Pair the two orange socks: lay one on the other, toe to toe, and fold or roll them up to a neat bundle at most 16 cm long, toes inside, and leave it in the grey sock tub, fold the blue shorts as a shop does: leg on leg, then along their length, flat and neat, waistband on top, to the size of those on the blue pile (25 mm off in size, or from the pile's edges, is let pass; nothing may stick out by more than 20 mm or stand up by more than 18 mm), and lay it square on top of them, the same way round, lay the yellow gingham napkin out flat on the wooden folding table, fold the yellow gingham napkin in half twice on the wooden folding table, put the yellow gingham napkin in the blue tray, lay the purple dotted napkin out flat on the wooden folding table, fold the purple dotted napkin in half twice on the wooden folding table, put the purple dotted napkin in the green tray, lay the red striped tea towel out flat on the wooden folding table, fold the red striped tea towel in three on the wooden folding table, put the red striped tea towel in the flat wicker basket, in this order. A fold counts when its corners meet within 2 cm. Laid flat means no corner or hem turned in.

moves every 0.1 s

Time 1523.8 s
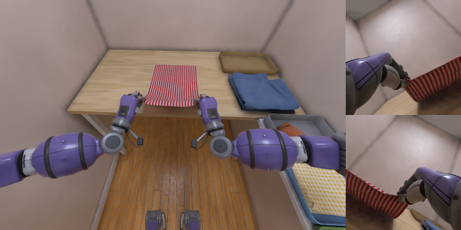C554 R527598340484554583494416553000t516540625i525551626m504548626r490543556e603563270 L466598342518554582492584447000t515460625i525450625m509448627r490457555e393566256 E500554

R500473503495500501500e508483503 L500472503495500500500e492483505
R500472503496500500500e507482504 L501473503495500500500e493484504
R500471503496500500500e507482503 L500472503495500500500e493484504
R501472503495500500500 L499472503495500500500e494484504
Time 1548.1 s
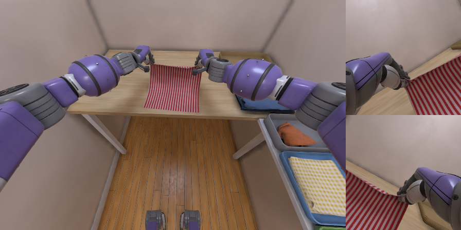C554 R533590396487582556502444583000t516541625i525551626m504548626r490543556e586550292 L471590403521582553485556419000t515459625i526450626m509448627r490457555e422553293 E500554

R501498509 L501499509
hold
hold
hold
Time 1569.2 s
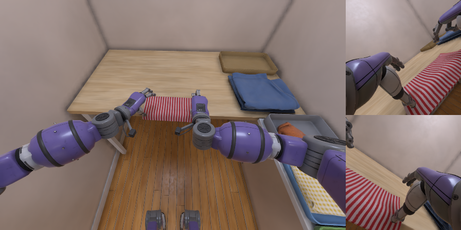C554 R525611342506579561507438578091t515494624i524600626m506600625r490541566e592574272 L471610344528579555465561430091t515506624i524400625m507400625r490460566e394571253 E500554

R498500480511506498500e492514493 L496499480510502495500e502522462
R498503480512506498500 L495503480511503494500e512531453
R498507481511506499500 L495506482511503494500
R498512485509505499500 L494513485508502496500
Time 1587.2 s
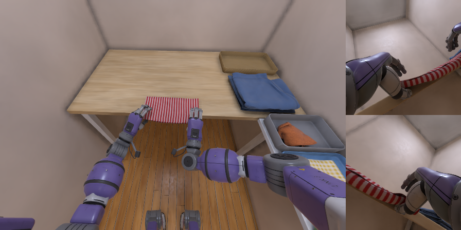C554 R525624339514537592506407537046t515516624i521577626m504577625r488578622e577589266 L469624341543538582483593467046t515484624i524423625m506423625r490459566e441604227 E500554

R500500499t500509500i500492500m500492500r500491500 L499500499t500491500i500508500m500509500
Rt500512500i500488500m500488500r500488500 Lt500488500i500512500m500512500
R500500499t500511500i500488500m500488500r500488500 L499501499t500489500i500512500m500512500
R500501499t500509500i500494500m500495500r500495500 L499501499t500491500i500506500m500505500
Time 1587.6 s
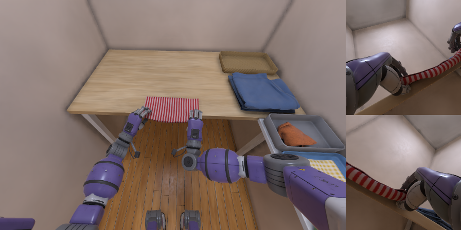C554 R525624338514537592506407537020t515529624i521564626m504564625r488564622e577589266 L469625341543538582483593467020t515471624i524436626m506437625r490459566e441604226 E500554

R500501498t500502500i500495500m500495500r500495500 L499500498t500497500i500505500m500505500
Rt500502500 Lt500497500
R499500499m500499500r500495500 L499500499t500497499i500504499m500503499r500500499
R499500499t500508498i500495498m500498499r500494500 Lt500499500i500501500m500501500
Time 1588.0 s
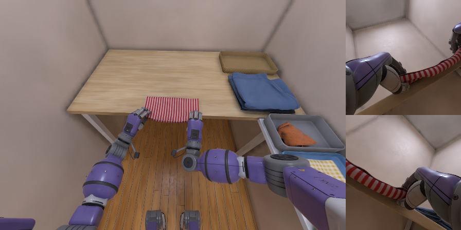C554 R525625338514537592506407537014t515532624i521561626m504561625r488560622e577589266 L469625340543538582483593467011t515467624i524441625m506440625r490459566e441604226 E500554

R500500499t501516495i500491497m500496498 L500501499t500498499i500502499m500502499
Rt501516495i500491497m500495498 Lt500494498i499503499m500503499r500500498
Rt501509497 Lt500493498i499504499m500504499r500500497
Rt501505498i499496499r500499500 Lr500500497
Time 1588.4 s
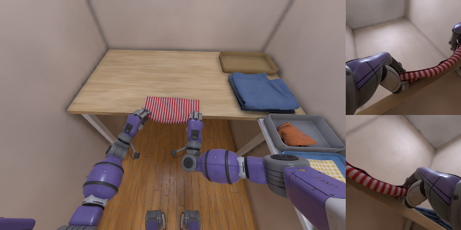C554 R525625338514537592506407537001t516540622i521556624m504557624r488556622e577589265 L469625340543538582483593467003t515461622i523444624m506444624r490459563e441604226 E500554

Rt500503499i499497499m500499500r500498500 Lt500498500m500501500r500500497
Rt500501500i500498500m500500501 Lt500500501r500500497
Rt500503499i500497499m500499500 Lt500497500i500502500m500501500
Rt501509497i500493498m500497499 Lt501491497i500505499m499505498r500499498
Rt501511497r500499500 Lt501487495i499507498m499507497r500499498
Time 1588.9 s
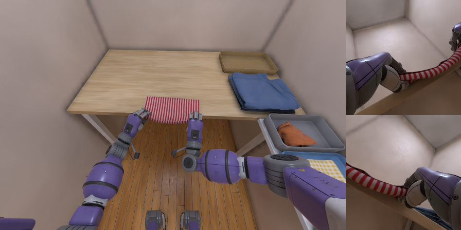C554 R525625338514537592506407537001t516540622i521556624m504556624r488554622e577589265 L469625340543538582483593467001t515461623i523445625m506445624r490459559e441604226 E500554

Rm500497499 Li499507497r500499498
Rt501511496i499492497m500497499r500499500 Lr500499498
Ri499491497m500496499r500498500 Lr500499498
Rt501511496
hold
Rm500496499
Ri499490497
Rt501512496
Rt501513495m501496498r500498500
Ri500490496
Rm500496498
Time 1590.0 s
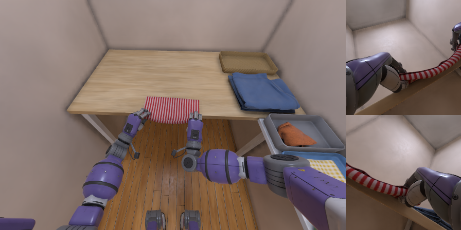C554 R525625338514537592506407537000t516540623i521555625m504555625r488551622e577589265 L469625340543538582483593467000t515460623i524445624m506445624r490457556e441604226 E500554

Rt501514495r500499499
Rt501514495
hold
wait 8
R500496501499500500500 L499495502499500501500
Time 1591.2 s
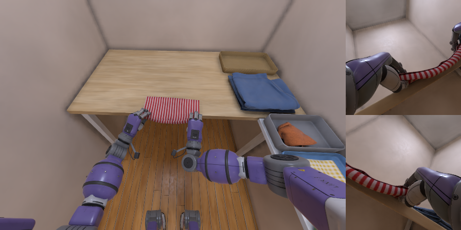C554 R525625338514538592506407537000t516540623i521555625m504555625r488550622e577589265 L469625340543538582483593466000t515460623i524445624m506445624r490457556e441604226 E500554

R500490503498500501500 L499489504498500501500
R501484506496500501500 L500484506497500502500
R502480508495500501500 L500480508496500502500
R502479510495500501500e512487508 L500479510495500502500
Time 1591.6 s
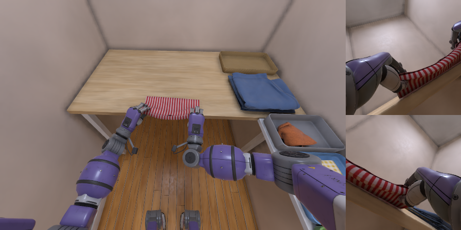C554 R525618340514543589507410543000t516540623i521555625m504555625r488550621e581586267 L468617343542543580480590462000t515460623i524445624m506445624r490457556e436603226 E500554

R501480511495500501500e510487510 L500479511495500503500
R501481513494500500500 L500481513495500503500
R501482514494500501500 L500481515494500503500
R502482514494500501500 L500481515495500503500
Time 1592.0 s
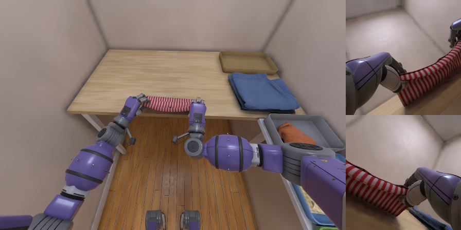C554 R526610346513551585508414551000t516540623i521555625m504555625r488550621e585581270 L468609349540551576476586454000t515460623i524445624m506445624r490457556e425600230 E500554

R501482515494499501500 L500482515495500503500
R502483515494500501500 L501483515495500503500
R502484516495500501500 L502483516495500503500
R502486516495500501500 L502484517495500502500
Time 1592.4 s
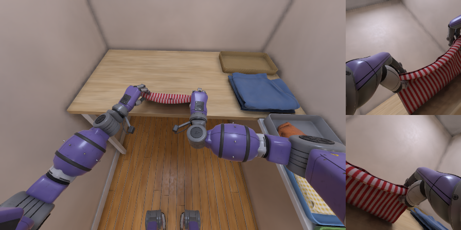C554 R526603352512558580509419558000t516540623i521555625m504555625r488550621e587577273 L469602355538559572473581448000t515460623i524445624m506445624r490457556e412592241 E500554

R502485517495500501500e502487510 L502484519495500502500
R502486517495500501500e502487511 L502485518496500502500
R503485517495500501500 L502485518496500502500
R505486515496500500500 L505486515496500502500
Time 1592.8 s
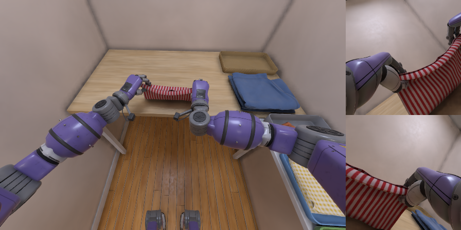C554 R527597359511564576510423564000t516540623i521555625m504555625r488550621e588572277 L470596363536564568471577443000t515460623i524445624m506445624r490457556e405581254 E500554

R507485515497499500500 L507484513497500502500
R510485514497499501500 L510486510497499502500
R513486512498499501500 L513485508
R515486512498498500500 L514485507498499501500
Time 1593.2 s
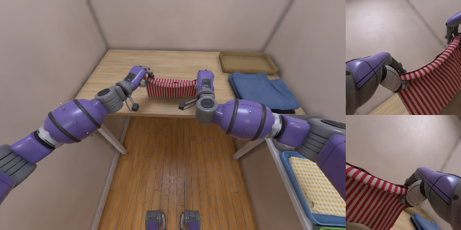C554 R532591365510567573509426567000t516540623i521555625m504555625r488550621e591567279 L475590367534567566470574440000t515460623i524445624m506445624r490457556e403573263 E500554

R514487512498498500500 L514485507498499501500
R514486512498499500500 L514485508498499501500
R514486512498499500500e510485501 L514486508498499501500e505486518
R514485512499498500500e510484501 L514486508499498501500e506487518
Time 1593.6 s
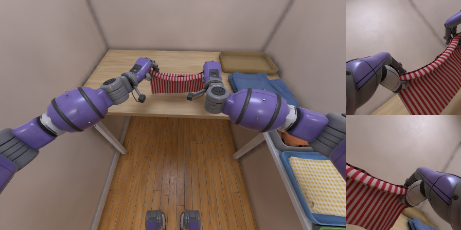C554 R538585370508569572508428569000t516540623i521555625m504555625r488550621e596561279 L481584371531569565470572437000t515460623i524445624m506445624r490457556e404568271 E500554

R514487511499498501500 L513487507499498501500e507489516
R512490509498499501500 L511489505498499501500e506492512
R509491508 L508491504e504494509
L504496502e502496505
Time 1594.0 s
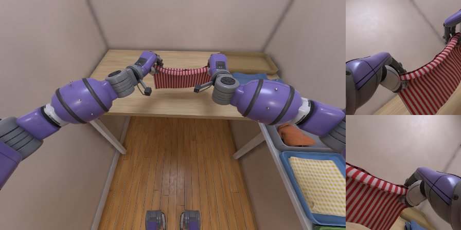C554 R542581374507571570507429570000t516540623i521555625m504555625r488550621e599557279 L485580373530571564470571436000t515460623i524445624m506445624r490457556e406564276 E500554

R501499501
hold
hold
L500500500
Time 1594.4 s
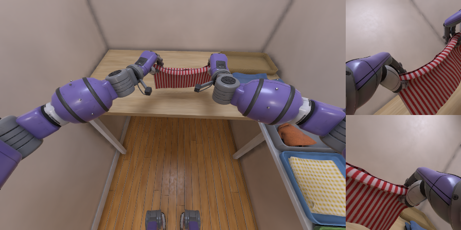C554 R542581374507571571507429570000t516540623i521555625m504555625r488550621e599557279 L485580373530571564470571436000t515460623i524445624m506445624r490457556e407564277 E500554

hold
hold
hold
hold
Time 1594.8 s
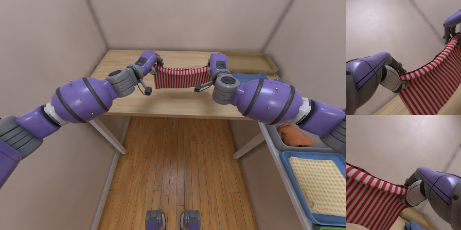C554 R542581374507570571507429570000t516540623i521555625m504555625r488550621e599557279 L485580373530571564470571436000t515460623i524445624m506445624r490457556e407564277 E500554

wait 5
R505499502 L505499500
R511497503499499500500 L511497501500499500500
R518495505 L519496501499498500500
R523494506 L525495501499498501500
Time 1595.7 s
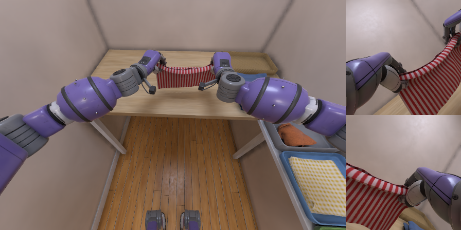C554 R547580375506571570507430571000t516540623i521555625m504555625r488550621e602555278 L489579373529571564471570435000t515460623i524445624m506445624r490457556e410565279 E500554

R525495506499499500500 L526495501500498501500
R525494507 L526495501500498500500
R525494507e511488493 L526495500499498500500
R525494506499499500500 L526494500
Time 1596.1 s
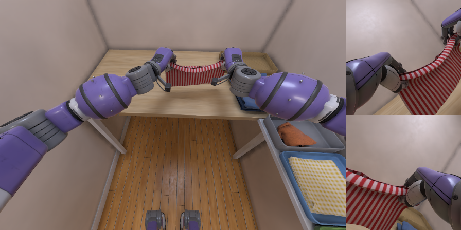C554 R557578378506572569506430571000t516540623i521555625m504555625r488550621e606551274 L501577374527572564473569433000t515460623i524445624m506445624r490457556e419566284 E500554

R524494506 L525494501499498501500e520498512
R526494507 L526494501e522498512
R526494507499499500500 L526494501500498500500e522499510
R526493507 L525495501500498500500
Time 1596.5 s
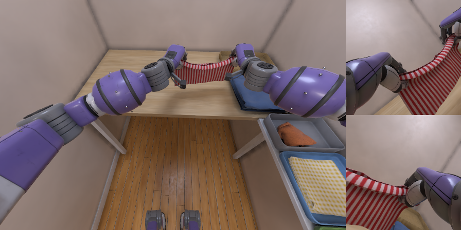C554 R568575381505573568505431573000t516540623i521555625m504555625r488550621e610547271 L511575374525573564474569432000t515460623i524445624m506445624r490457556e428566289 E500554

R525494506 L525495500499498500500
R524494506499499500500 L525494500499498500500
R525494507 L526494501499498500500
R525494507 L525494502
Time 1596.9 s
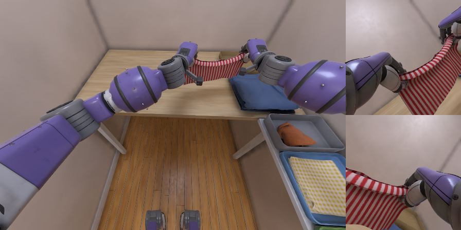C554 R579573384504574568504432573000t516540623i521555625m504555625r488550621e613544269 L522573374523574564476568430000t515460623i524445624m506445624r490457556e439566292 E500554

R525494507500499500500 L526494501500498501500
R524494506499499500500 L524495500500498501500e524494506
R520495505 L521497500
R514497503 L514497501499499500500
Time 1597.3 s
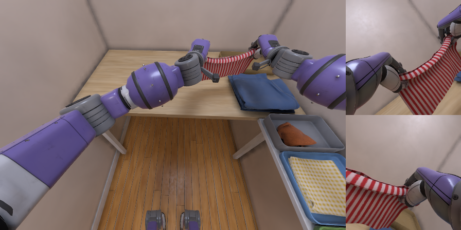C554 R588571387503574567504433574000t516540623i521555625m504555625r488550621e614542268 L532570375521574564477567430000t515460623i524445624m506445624r490457556e449564295 E500554

R507498502 L507499500
hold
R500500500
L500500500
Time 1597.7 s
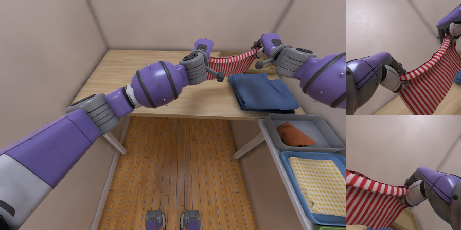C554 R590570387503574567503433574000t516540623i521555625m504555625r488550621e614541267 L534570375520575564478567429000t515460623i524445624m506445624r490457556e451563295 E500554

hold
hold
hold
hold
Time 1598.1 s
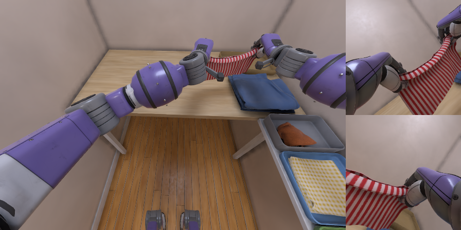C554 R590570387503574567503433574000t516540623i521555625m504555625r488550621e614541267 L534570375520575564477567429000t515460623i524445624m506445624r490457556e451563295 E500554

hold
hold
hold
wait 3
Re499510499
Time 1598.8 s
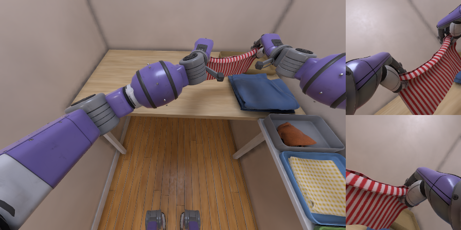C554 R590570387503574567504433574000t516540623i521555625m504555625r488550621e614542267 L534570375520574564477567429000t515460623i524445624m506445624r490457556e451563295 E500554

Re497517497
Re496518497
Re496516498
Re496518498
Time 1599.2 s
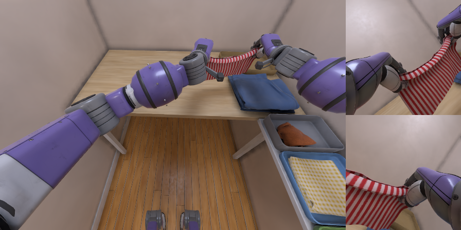C554 R590570387503574567504433574000t516540623i521555625m504555625r488550621e613549266 L534570375520575563477567429000t515460623i524445624m506445624r490457556e451563295 E500554

Re494518499
Re493517499
hold
hold
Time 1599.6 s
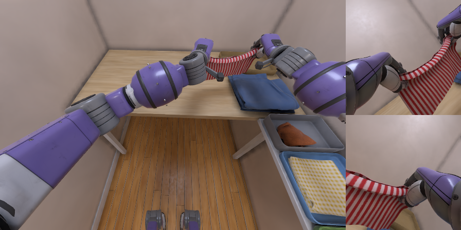C554 R590570387503574567503433574000t516540623i521555625m504555625r488550621e611555266 L534570375520575564477567429000t515460623i524445624m506445624r490457556e451563295 E500554

hold
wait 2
B501500500
B506500498
B514500495
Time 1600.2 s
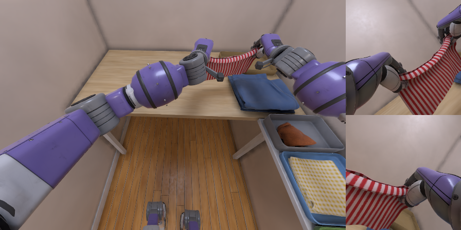C554 R590570388503574567504433574000t516540623i521555625m504555625r488550621e611555266 L534570375520574564477567429000t515460623i524445624m506445624r490457556e451563296 E500554

B523500491
B533499488
B541499484
B548499482
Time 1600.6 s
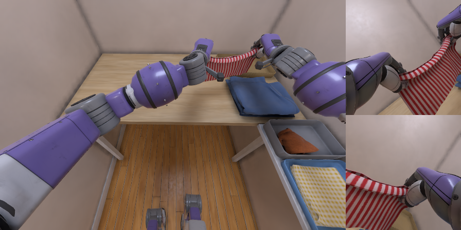C554 R590570387503574567504433574000t516540623i521555625m504555625r488550621e611555266 L534570375520574564477567429000t515460623i524445624m506445624r490457556e451563295 E500554

B555499479
B559498478
B564498476
B568498474
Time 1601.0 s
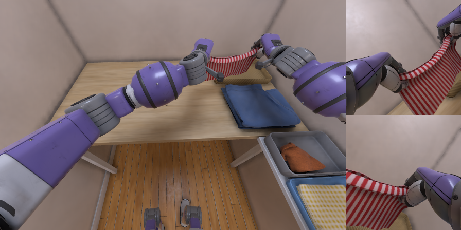C554 R590570388503574567504433574000t516540623i521555625m504555625r488550621e611555266 L534570375520574564477567429000t515460623i524445624m506445624r490457556e451563295 E500554

B571497473
B570497473
B569498474
B568498474
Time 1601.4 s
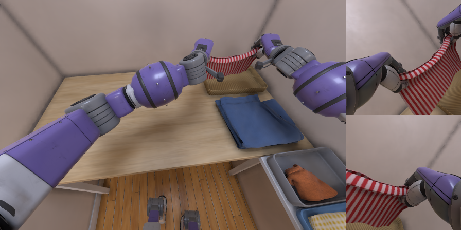C554 R590570387503574567504433574000t516540623i521555625m504555625r488550621e611555266 L534570375520575564477567429000t515460623i524445624m506445624r490457556e451563295 E500554

B565498475
B561498477
B555498479
B547499482
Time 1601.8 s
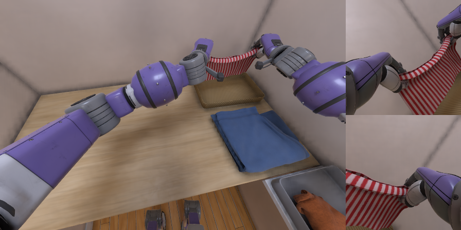C554 R590571387503574567503433574000t516540623i521555625m504555625r488550621e611555265 L534571375520575563477567429000t516460623i524445624m506445624r490457556e451563294 E500554

B540499485
B532500488
B524500491
B515500494
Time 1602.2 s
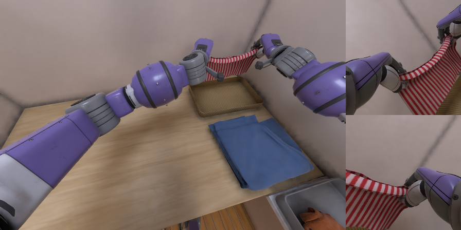C554 R590571387503574567503433574000t516540623i521555625m504555625r488550621e611555265 L534571375520575563477567429000t516460623i524445624m506445624r490457556e451563294 E500554

hold
hold
B500500500
hold
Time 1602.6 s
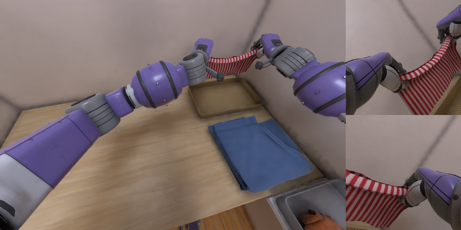C554 R590570388503574567503433574000t516540623i521555625m504555625r488550621e611555266 L534570375520574564477567429000t516460623i524445624m506445624r490457556e451563296 E500554

hold
hold
hold
hold
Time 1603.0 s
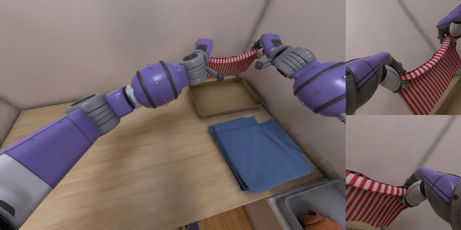C554 R590570387503574567504433574000t516540623i521555625m504555625r488550621e611555266 L534570375520574564477567429000t516460623i524445624m506445624r490457556e451563295 E500554

hold
hold
hold
hold
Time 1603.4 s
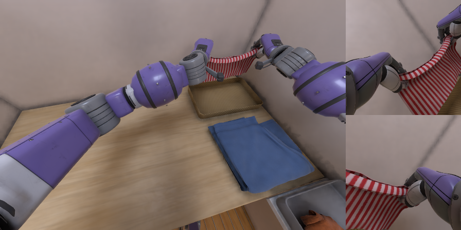C554 R590570387503574567504433574000t516540623i521555625m504555625r488550621e611555266 L534570375520575564477567429000t516460623i524445624m506445624r490457556e451563295 E500554

hold
hold
hold
hold
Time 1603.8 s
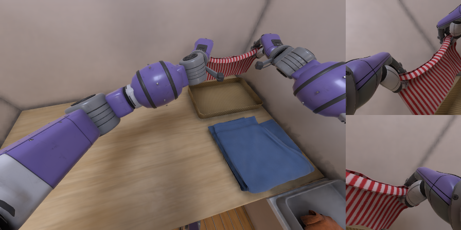C554 R590570387503574567504433574000t516540623i521555625m504555625r488550621e611555266 L534570375520575564477567429000t516460623i524445624m506445624r490457556e451563295 E500554

hold
hold
hold
hold
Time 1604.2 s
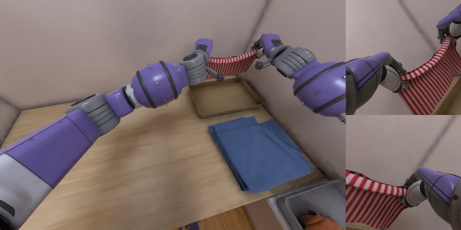C554 R590570387503574567504433574000t516540623i521555625m504555625r488550621e611555266 L534570375520575564477567429000t516460623i524445624m506445624r490457556e451563295 E500554

hold
hold
hold
R501503501 L501503501
